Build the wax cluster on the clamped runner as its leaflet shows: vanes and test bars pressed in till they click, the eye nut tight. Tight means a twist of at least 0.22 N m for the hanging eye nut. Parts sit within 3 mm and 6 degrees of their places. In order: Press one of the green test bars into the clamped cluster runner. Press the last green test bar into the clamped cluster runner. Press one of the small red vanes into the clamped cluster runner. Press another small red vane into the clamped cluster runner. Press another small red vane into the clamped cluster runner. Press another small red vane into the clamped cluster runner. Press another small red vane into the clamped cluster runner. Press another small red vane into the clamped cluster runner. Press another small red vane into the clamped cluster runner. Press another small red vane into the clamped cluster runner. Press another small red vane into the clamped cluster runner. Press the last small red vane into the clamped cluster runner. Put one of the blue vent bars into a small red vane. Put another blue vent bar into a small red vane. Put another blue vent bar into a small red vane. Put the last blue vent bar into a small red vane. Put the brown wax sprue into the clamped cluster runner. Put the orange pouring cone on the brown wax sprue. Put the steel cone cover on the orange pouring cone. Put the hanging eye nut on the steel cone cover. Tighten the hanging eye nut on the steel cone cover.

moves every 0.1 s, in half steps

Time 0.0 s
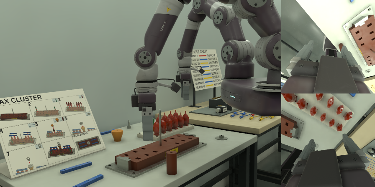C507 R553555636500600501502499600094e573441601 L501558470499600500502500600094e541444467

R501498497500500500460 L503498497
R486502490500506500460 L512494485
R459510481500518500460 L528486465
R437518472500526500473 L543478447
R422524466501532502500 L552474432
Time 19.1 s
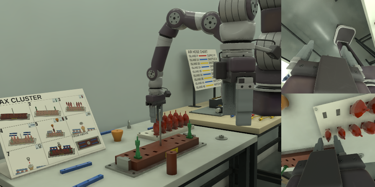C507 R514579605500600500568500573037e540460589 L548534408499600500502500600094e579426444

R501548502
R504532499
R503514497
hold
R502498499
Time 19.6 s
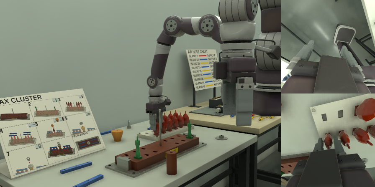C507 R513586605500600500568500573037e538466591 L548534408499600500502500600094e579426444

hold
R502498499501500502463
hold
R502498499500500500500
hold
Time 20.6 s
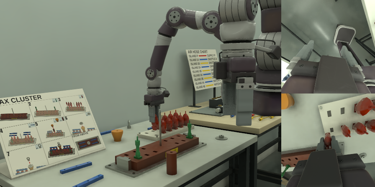C507 R511575599499600501568500573024e540458586 L548534408499600500502500600094e579426444

R473466431
R469478418
R469490407
R471498402
R475504401
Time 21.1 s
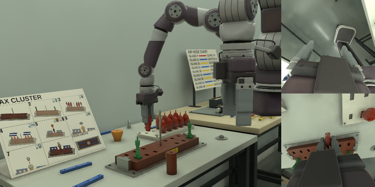C507 R502571575500600501568499573024e536454570 L548534408499600500502500600094e579426444

R481506399
R485506397
R489506398
R493506398
R498504399
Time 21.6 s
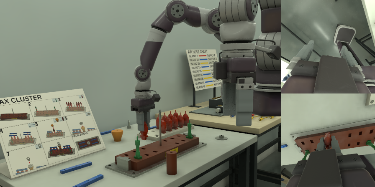C507 R498573547499600501568500573024e533457552 L548534408499600500502500600094e579426444

R504506397
R507506400
R509504406
R511504418
R512504432
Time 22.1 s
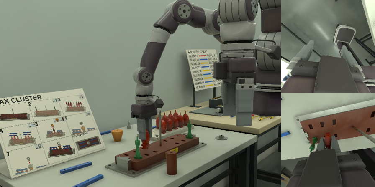C507 R500575522499600501568500573024e535459536 L548535408499600500502500600094e579426444

R509502454
R505500479
hold
hold
hold
hold
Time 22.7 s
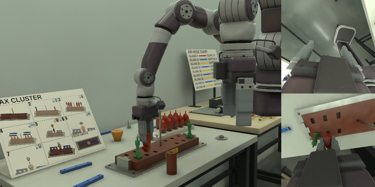C507 R500575517499600500568501573024e536460532 L548535408499600500502500600094e579426444

R501506504
R501512504
R503516501
R503520501
R503522501
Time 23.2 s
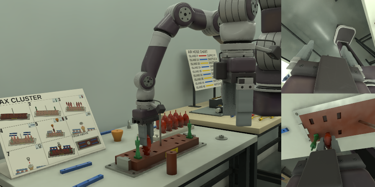C507 R500579517499600500568500573024e534463531 L548535408499600500502500600094e579426444

R501522502
R503514503
hold
hold
R501508502498500501514
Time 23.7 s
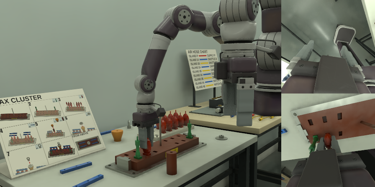C507 R500581517499600500568501573024e533465531 L548535408499600500502500600094e579426444

R501508502498500501513
R503506501500500500500
hold
R503492501
R503466501
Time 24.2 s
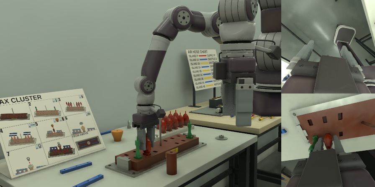C507 R500582517499600500568501573037e533466531 L548535408499600500502500600094e579426444

R501438504
R501420510
R500414519
R498422537
R499432556
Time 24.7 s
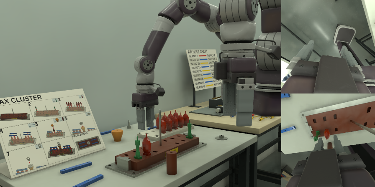C507 R500563522498600499568502573037e540451537 L548535408499600501502499600094e579426444

R498442577
R499452594
R505464602
R509474607
R511484609
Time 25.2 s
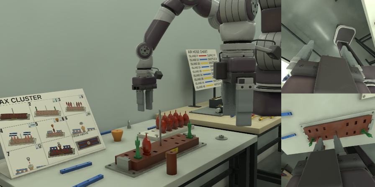C507 R501551546499600499568502573037e546441552 L548534408499600501502499600094e579426443

R516492609
R520496610
R522500609
R526504608
R531510606
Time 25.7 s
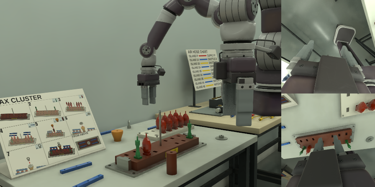C507 R506551575499600499568502573037e549440567 L548534408499600501502499600094e579426444

R535514604
R538520601
R539528598
R542538593
R540550583
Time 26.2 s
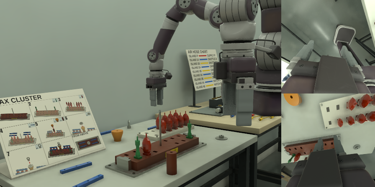C507 R516558602499600499568501573037e551444583 L548534408499600501502500600094e579426444

R536560570
R529572551
R520578533
R512574517
R505566507
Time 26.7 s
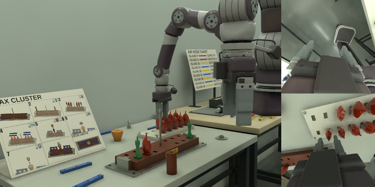C507 R522577614499600499568501573037e547458595 L548534408499600500502500600094e579426444

R503556501503500501500
R504544499
R504524499
hold
hold
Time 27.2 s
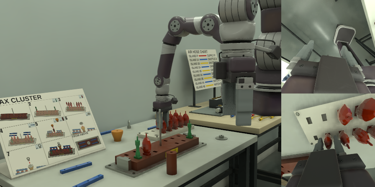C507 R522587614499600500568500573037e544466598 L548534408499600500502500600094e579426444

hold
hold
R500498500500500500463
hold
hold
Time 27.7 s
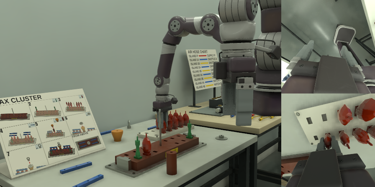C507 R522587614499600501568500573024e544466598 L548534408499600500502500600094e579426444

hold
R502494499
R494470496
R483444489
R466438476
R449444463
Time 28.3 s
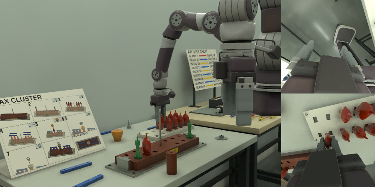C507 R518577612499600501568500573024e544459593 L548534408499600500502500600094e579426444

R433460450
R423474438
R421488428
R426496422
R439502418
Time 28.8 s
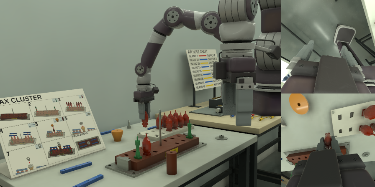C507 R498571595500600501568500573024e536458580 L548534408499600500502500600094e579426444

R450504414
R463504413
R475504411
R487504409
R499504409
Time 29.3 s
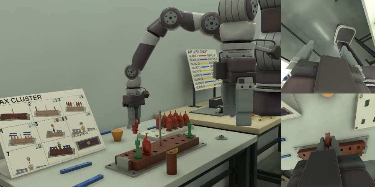C507 R488573570499600501568500573024e530461565 L548534408499600500502500600094e579426444

R514504408
R525504404
R538504404
R549504404
R556504408
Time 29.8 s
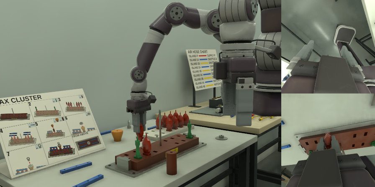C507 R495574544499600501568500573024e533459549 L548534408499600500502500600094e579426444

R561504415
R561504427
R553502441
R533500467
hold
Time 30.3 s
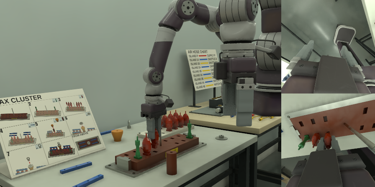C507 R508575526499600500568501573024e538456537 L548535408499600500502500600094e579426444

hold
hold
hold
hold
R503506501
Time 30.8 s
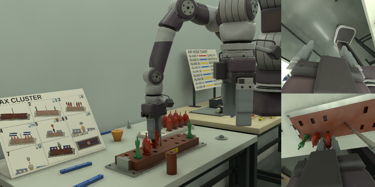C507 R508575526499600500568501573024e538456537 L548535408499600500502500600094e579426444

R503514501
R503518503
R503520503
R501524502
R503522501
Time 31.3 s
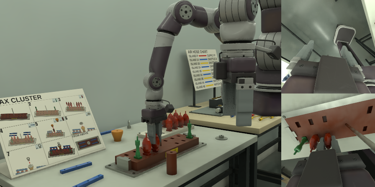C507 R508581526499600500568501573024e536461536 L548535408499600500502500600094e579426444

R503512501
R503508501
hold
hold
R503508501499500498515
R503508501500500500513
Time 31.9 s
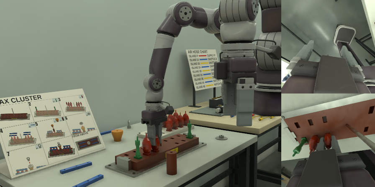C507 R509582526499600500568501573032e535462536 L548535408499600500502500600094e579426444

hold
R501498502498500501500
R503480501
R503450501
R501424502
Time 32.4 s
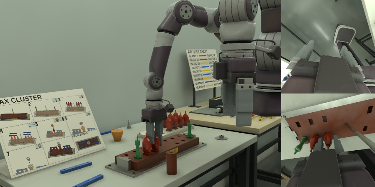C507 R508578526499600499568501573037e537458536 L548535408499600500502500600094e579426444

R501406502
R502402506
R505408513
R508420527
R511434543
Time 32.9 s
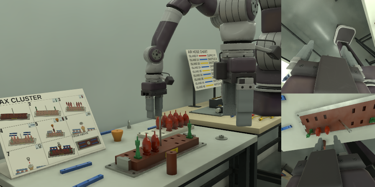C507 R509554529498600499568502573037e549441542 L548535408499600501502499600094e579426444

R514446563
R519460584
R522474598
R524486604
R526496608
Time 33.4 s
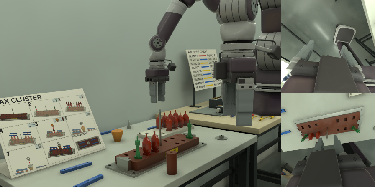C507 R514544551498600499568502573037e558433555 L548534408499600501502499600094e579426443

R524504608
R526510608
R525514606
R525516606
R525518606
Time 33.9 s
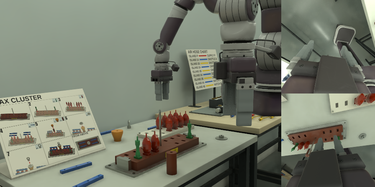C507 R521547580499600499568502573037e559434569 L548534408499600501502499600094e579426443

R525518606
R525518606
R526524603
R526534601
R522546592
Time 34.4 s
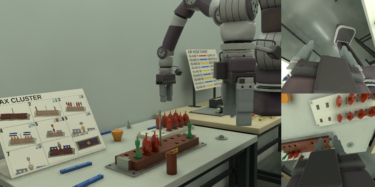C507 R527554608499600499568502573037e559440586 L548534408499600501502499600094e579426443

R519560576
R515574560504500501500
R513588542
R509586524
R505576513
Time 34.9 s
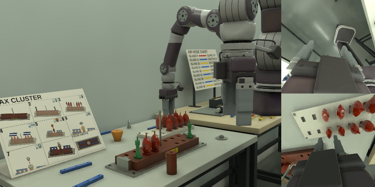C507 R530575623499600500568501573037e553456600 L548534408499600500502500600094e579426444

R504562505
R504552499e481538519 Le500502500
R504534499e489518510 Le497496497
R502514499e494512506 Le497498497
hold
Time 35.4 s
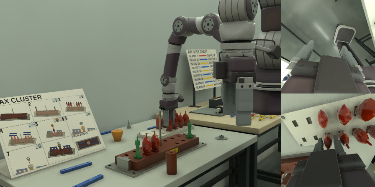C507 R530586624499600501568500573037e549465605 L548534408499600500502500600094e578425443

hold
hold
hold
R502498499500500500463
hold
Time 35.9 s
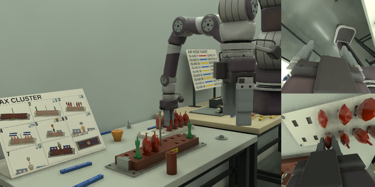C507 R531586623499600501568500573024e549465605 L548534408499600500502500600094e579425443

hold
hold
R502494499
R502470493
R500446483
R502440465
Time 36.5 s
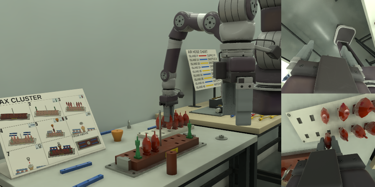C507 R530579621499600501568500573024e551460602 L548534408499600500502500600094e579425443

R505446447
R504458427
R503472408
R505486396
R506494392
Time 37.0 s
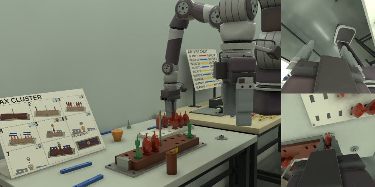C507 R531571598499600502568500573024e551449587 L548534408499600500502500600094e579425443

R506502392
R504508392
R506512392
R507510394497500499500
R506510398e492506424
